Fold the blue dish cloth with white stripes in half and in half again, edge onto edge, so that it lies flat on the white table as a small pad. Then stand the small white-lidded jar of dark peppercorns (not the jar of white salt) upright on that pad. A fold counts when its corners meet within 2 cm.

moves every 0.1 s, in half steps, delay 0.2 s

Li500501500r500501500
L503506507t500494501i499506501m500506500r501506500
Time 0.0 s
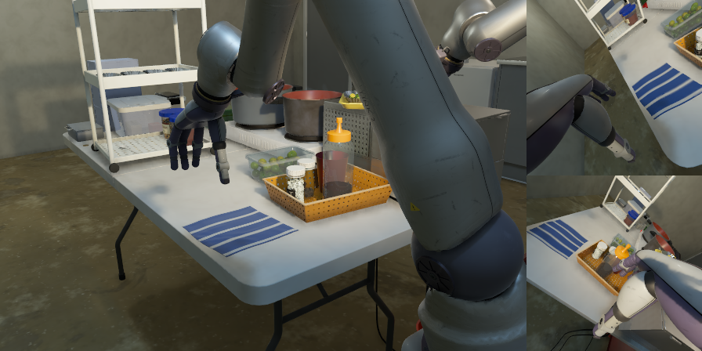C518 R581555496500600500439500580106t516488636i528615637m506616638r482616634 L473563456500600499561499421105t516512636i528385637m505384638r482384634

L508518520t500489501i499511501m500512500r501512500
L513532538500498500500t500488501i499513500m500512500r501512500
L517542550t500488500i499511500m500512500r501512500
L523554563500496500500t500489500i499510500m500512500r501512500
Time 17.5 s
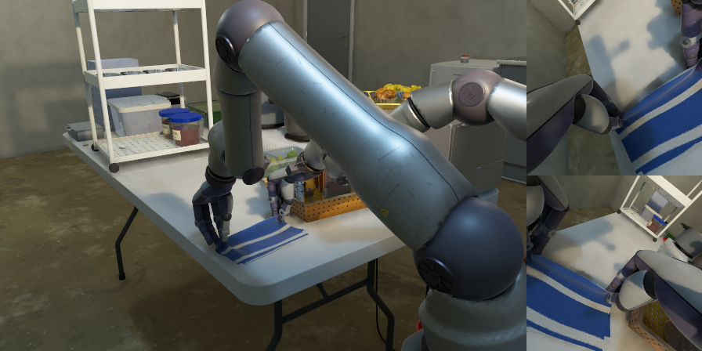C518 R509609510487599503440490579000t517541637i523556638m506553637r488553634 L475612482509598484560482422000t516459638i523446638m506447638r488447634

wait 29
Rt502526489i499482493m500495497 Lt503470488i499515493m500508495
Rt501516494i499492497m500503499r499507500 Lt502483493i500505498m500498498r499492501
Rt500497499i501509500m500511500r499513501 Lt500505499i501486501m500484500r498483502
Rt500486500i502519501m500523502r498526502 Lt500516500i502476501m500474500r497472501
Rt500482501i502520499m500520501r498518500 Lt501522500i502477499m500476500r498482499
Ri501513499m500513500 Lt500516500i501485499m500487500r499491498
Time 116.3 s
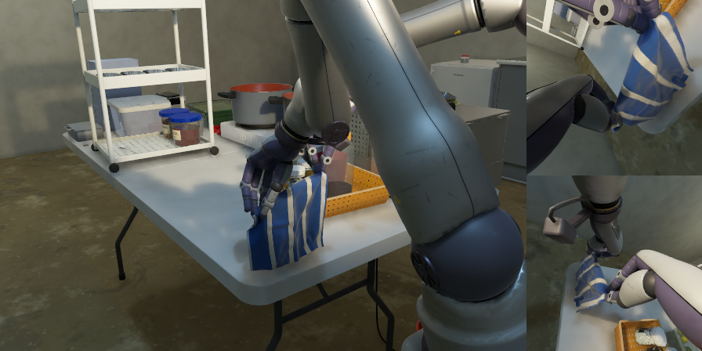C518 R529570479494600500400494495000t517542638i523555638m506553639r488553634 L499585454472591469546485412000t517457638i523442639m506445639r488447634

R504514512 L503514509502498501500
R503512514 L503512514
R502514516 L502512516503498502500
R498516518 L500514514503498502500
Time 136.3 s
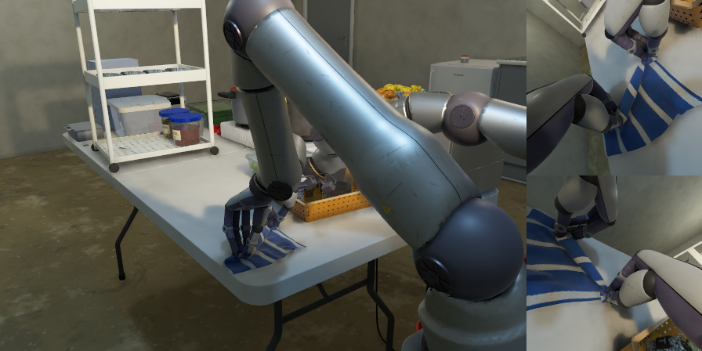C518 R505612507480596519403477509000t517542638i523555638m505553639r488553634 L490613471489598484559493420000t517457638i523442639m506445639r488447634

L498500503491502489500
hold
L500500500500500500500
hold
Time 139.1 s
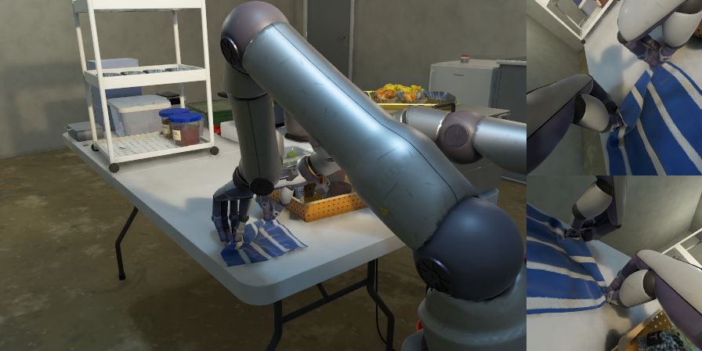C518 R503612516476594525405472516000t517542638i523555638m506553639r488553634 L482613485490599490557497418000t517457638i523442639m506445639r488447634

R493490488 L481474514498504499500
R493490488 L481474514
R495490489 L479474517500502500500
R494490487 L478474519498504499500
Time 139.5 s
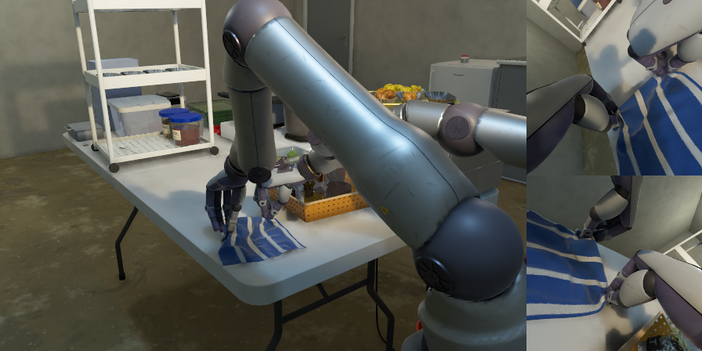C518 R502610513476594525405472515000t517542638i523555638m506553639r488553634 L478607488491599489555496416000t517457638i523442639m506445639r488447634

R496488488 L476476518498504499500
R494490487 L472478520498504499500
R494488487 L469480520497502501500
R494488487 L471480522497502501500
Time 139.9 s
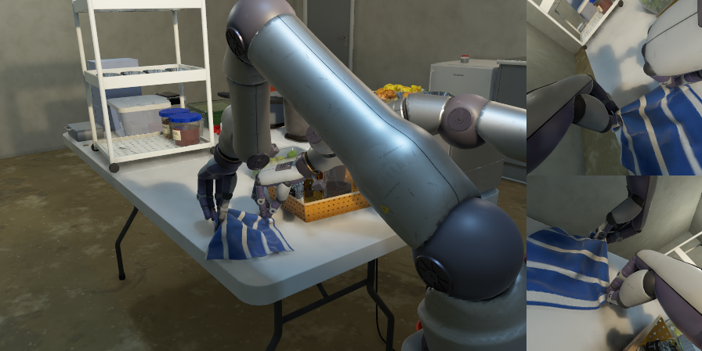C518 R501607511476594525405472516000t517542638i523555638m505553639r488553634 L473601492491599488553494415000t517457638i523442639m506445639r488447634

R496490488 L475480519498502499500
L485488512498502499500
R499498497 L495496504
hold
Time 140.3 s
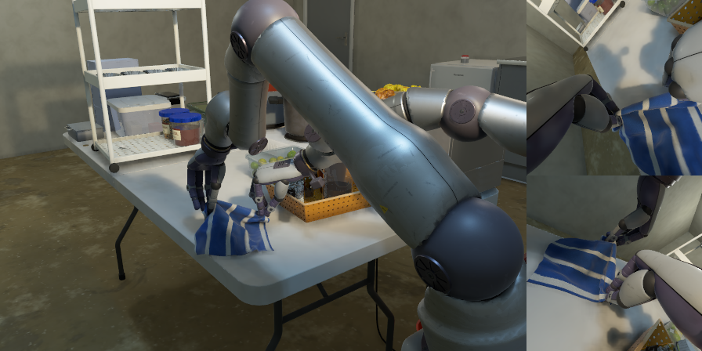C518 R500605508476594525405472515000t517542638i523555638m506553639r488553634 L467597496492599487551492414000t517457638i523442639m505445639r488447634

hold
hold
hold
hold
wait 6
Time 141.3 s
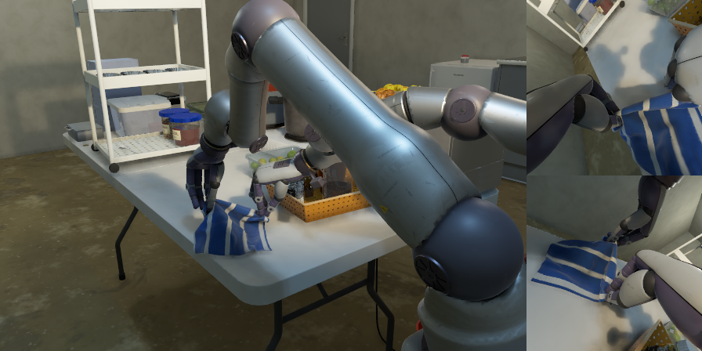C518 R500605508476594525405472515000t517542638i523555638m506553639r488553634 L467597496492599486551492414000t517457638i523442639m505445639r488447634

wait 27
R506490494496508492500 L506496506496514495500
R513480487490514486500 L514492512494528491500
R514476483488516485500 L517488514494532491500
R516478484490518483500 L517488514493532493500
R516480484490518483500 L520492513493534493500
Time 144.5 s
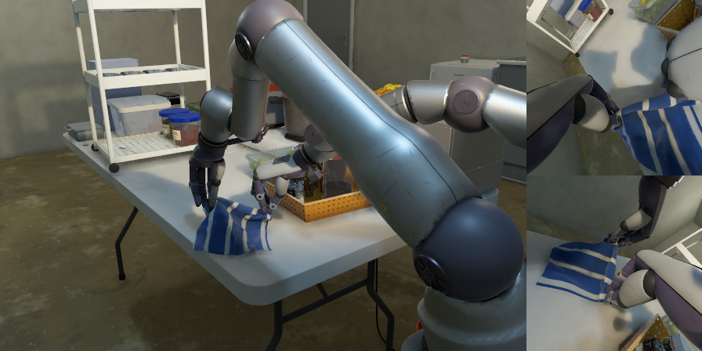C518 R502602506484596522405479523000t517542638i523555638m505553639r488553634 L468596498494599484539488409000t517457638i523442639m505445639r488447634

R514482486491518484500 L523494513496534492500
R518488488492516490500 L521494512500534493500
R519492486493516496500 L522496510505534496500
R518498488492516497500 L522500507507532497500
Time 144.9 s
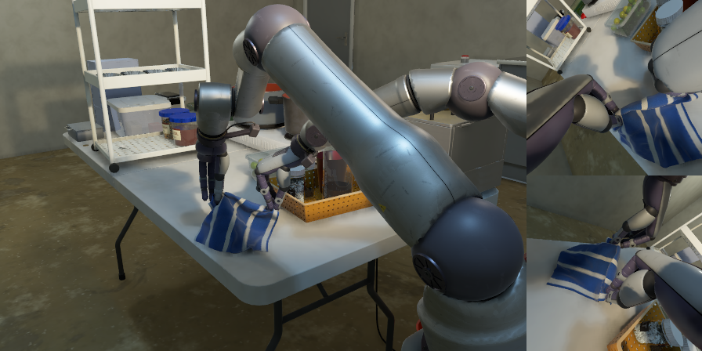C518 R506599502498599516407492537000t517542638i523555638m506553639r488553634 L473594501496598482514483402000t517457638i523442639m505445639r488447634

R516498487492516497500 L521500505508532496500
R519500486492516497500 L522500507508532496500
R519500486493516500500 L522500507509530497500
R521502487493516500500 L520502506509532497500
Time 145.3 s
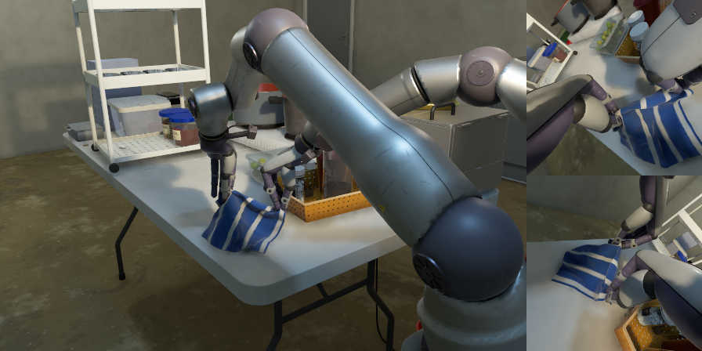C518 R510598499501599510412496548000t517542638i523555638m505553639r488553634 L477594503495599489489488401000t517457638i523442639m505445639r488447634

R519502489494516498500 L520502506508532496500
R517504492494514501500 L522506507510530492500
R519508493495514504500 L521508505515528488500
R520510492494514506500 L521508505519528486500
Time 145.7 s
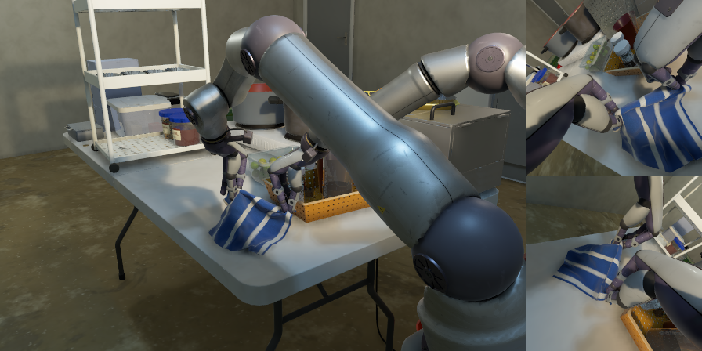C518 R514598496502600505419499558000t517542638i523555638m505553639r488553634 L482594505496600497466496406000t517457638i523442639m505445639r488447634

R518510491494514506500 L521510505520528485500
R519512493494514506500 L523510506517526485500
R518512491494514506500 L520510506517526485500
R520514492494514506500 L522512507517528485500
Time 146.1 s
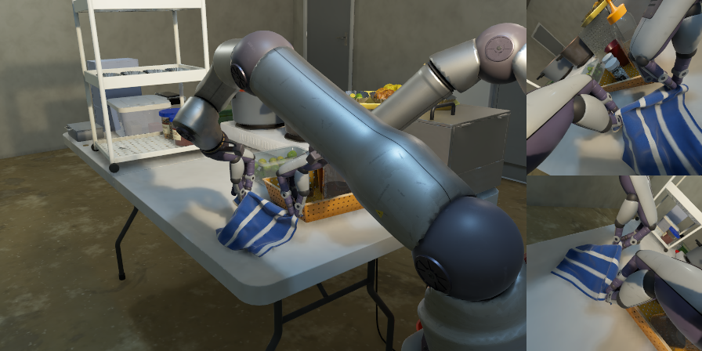C518 R518600495499600501425498567000t517542638i523555638m506553639r488553634 L488596506506599511448512416000t517457638i523442639m506445639r488447634

R517512492496512507500 L518512505517526485500
R511506495 L513506502511516491500
hold
hold
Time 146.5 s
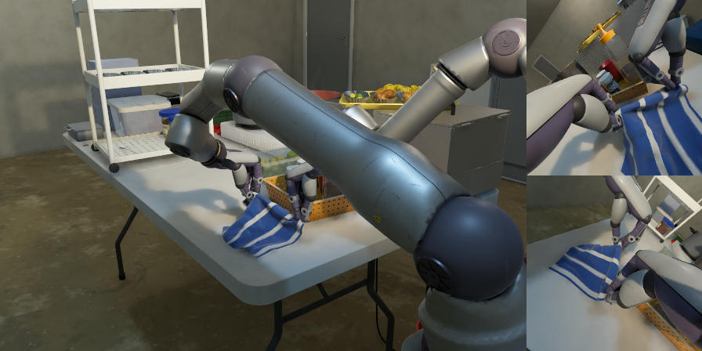C518 R522603493495600499432497573000t517542638i523555638m506553639r488553634 L493598508519596520435528430000t517457638i523442639m505445639r488447634

R500500500
R500500500500502500500
hold
hold
hold
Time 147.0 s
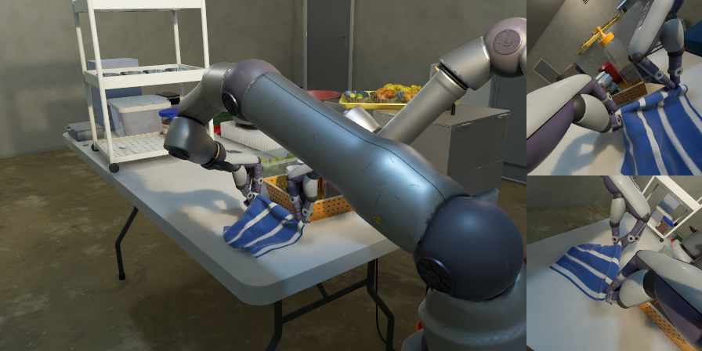C518 R522603493494600498432498574000t517542638i523555638m505553639r488553634 L493598508520596521434529430000t517457638i523442639m505445639r488447634

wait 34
R507508500 L505516503498498503500
R515514503497498501500 L513532506494498506500
R519516503496498502500 L516538506491498506500
R518516502496498502500 L511536505492496509500
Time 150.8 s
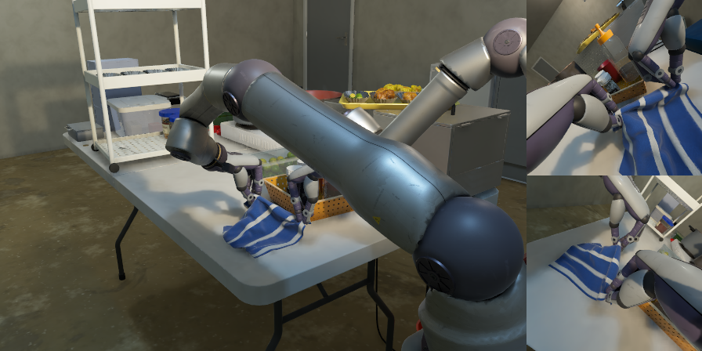C518 R523604493495600498432498573000t517542638i523555638m505553639r488553634 L494601509518596520434527429000t517457638i523442639m505445639r488447634

R518516502496498502500 L513536506492496509500
R518516502 L513532506493498507500
R512510501 L508520503
hold
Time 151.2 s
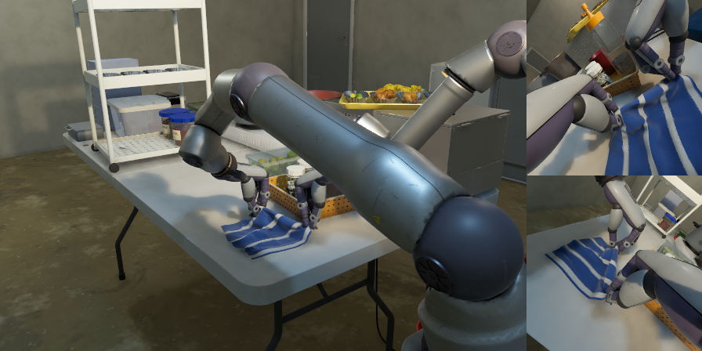C518 R527607493493600495431499572000t517542638i523555638m505553639r488553634 L496609510513598514435519427000t517457638i523442639m505445639r488447634

L500500500
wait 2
Lt501486495i499507497m500503497r500496500
Lt500503499i501493500m500490499r499489501
Lt500518499i502480500m500479499r498477502
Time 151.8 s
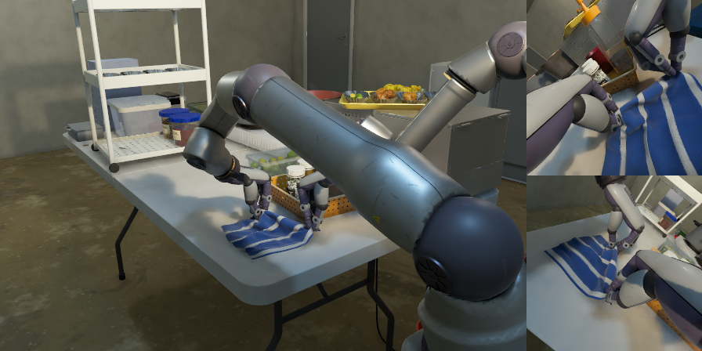C518 R528608493493600495431499572000t517542638i523555638m505553639r488553634 L497610510511599513435517426000t517457638i523442639m506445639r488447634

Lt500523499i502481500m500476499r498475501
Lt500519500i501485499m500484499r498483499
Li501492499m500492499
Lt500503500m500497500
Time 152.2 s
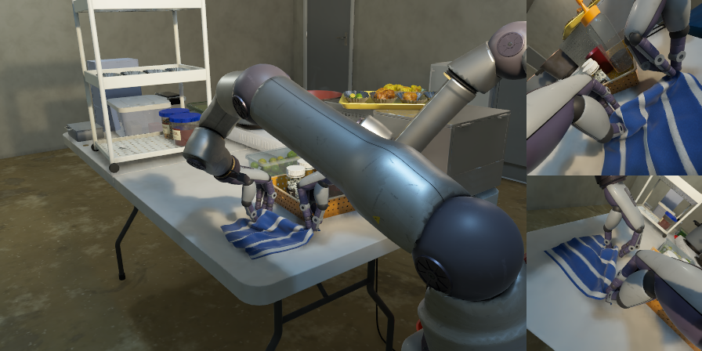C518 R528608493493600495431499572000t517542638i523555638m505553639r488553634 L497610510511598513435517426034t517474637i525424639m506423638r486422636

Li500498500r500499499
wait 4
L500498500
L498494499
L498484499492492504500
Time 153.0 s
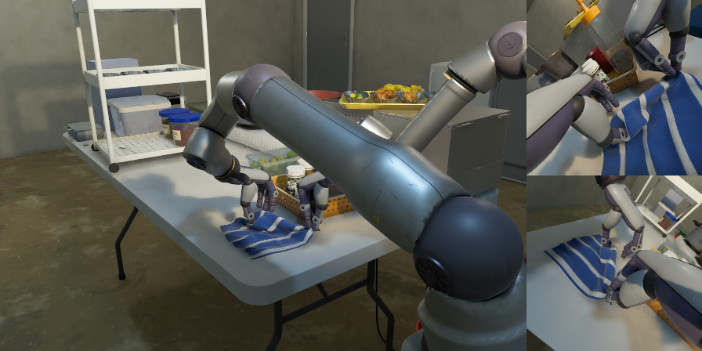C518 R528608493493600495431499572000t517542638i523555638m506553639r488553634 L497610510512598513435517426044t517479637i525418638m505418638r485418634

L498474499486482510500
L498466499484478513500
L493466496481478514500
L490468493482474512500
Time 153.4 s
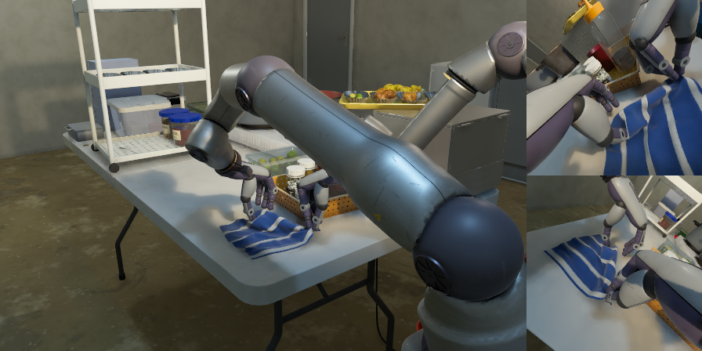C518 R528608493493600495431499572000t517542638i523555638m506553639r488553634 L497607509508599508439511422044t517479637i525418638m505418638r485418634

L488474489486470510500
L485478487488466507500
L485482487488466507500
L484484484488466507500
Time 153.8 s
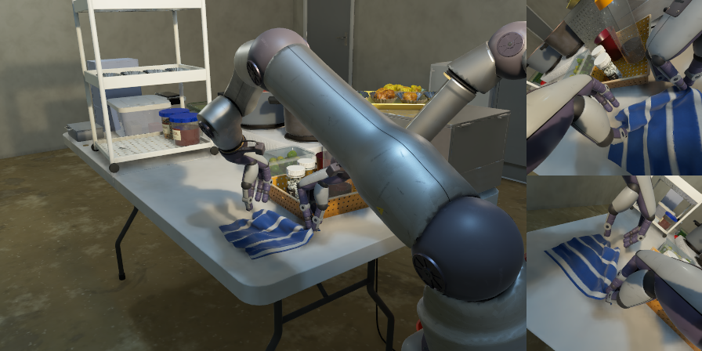C518 R528608493493600495431499572000t517542638i523555638m506553639r488553634 L494600507499600496456496410044t517479637i525418638m506418638r485418634

L484482484488466507500
L484484484487466506500
L487486484487466506500
L486490481491468506500
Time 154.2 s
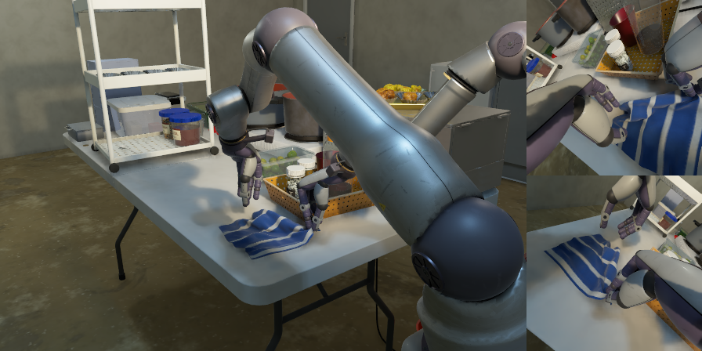C518 R528608493493600495431499572000t517542638i523555638m506553639r488553634 L490596504496599487481486403044t517479637i525418638m506418638r485418634

L490496476495470504500
L493500471497470501500
L494502469497470501500
L495504468497470501500
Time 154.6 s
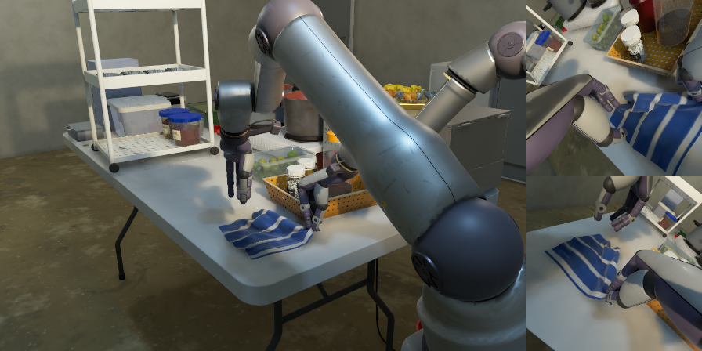C518 R528608493493600495431499572000t517542638i523555638m506553639r488553634 L487594499497598479505479402044t517479637i525418638m506418638r485418634

L495504468497470501500
L496502471499470502500
L497506469499470502500
L500508468503474502500
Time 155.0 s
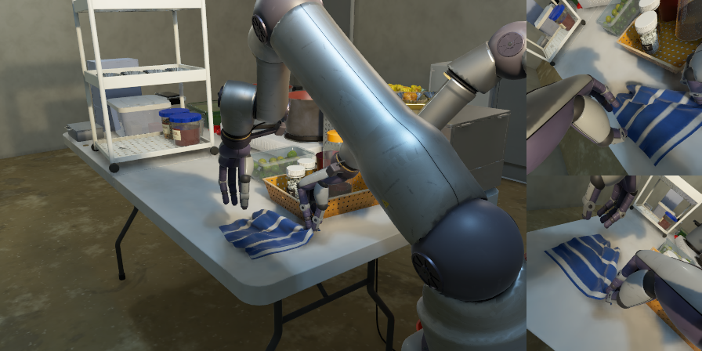C518 R528608493493600495431499572000t517542638i523555638m506553639r488553634 L486595492502597477527477406044t517479637i525418638m505418638r485418634

L507510468508478506500
L516512470510478507500
L520516470513478506500
L520516470514480507500
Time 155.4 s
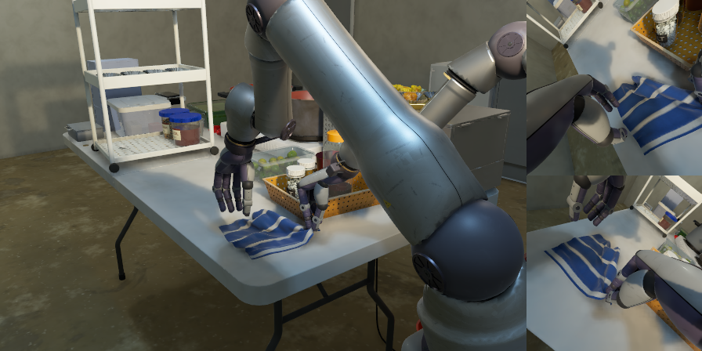C518 R528608493493600495431499572000t517542638i523555638m506553639r488553634 L487596485504598480545480413044t517479637i525418638m505418638r485418634

L519514472514480507500
L519516472513480506500
L519516472512480508500
L513510480508484506500
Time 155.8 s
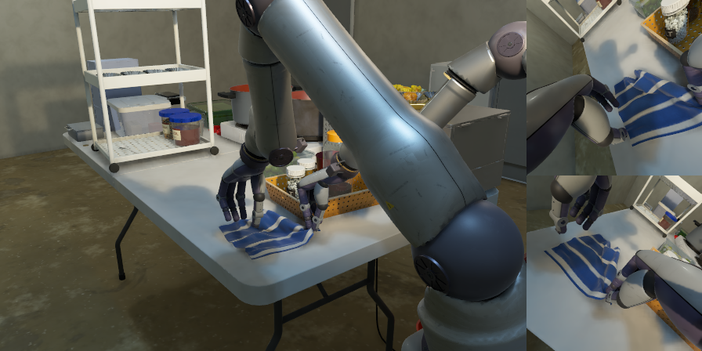C518 R528608493493600495431499572000t517542638i523555638m506553639r488553634 L491600479500599489560492420044t517479637i525418638m505418638r485418634

hold
L500502500
hold
hold
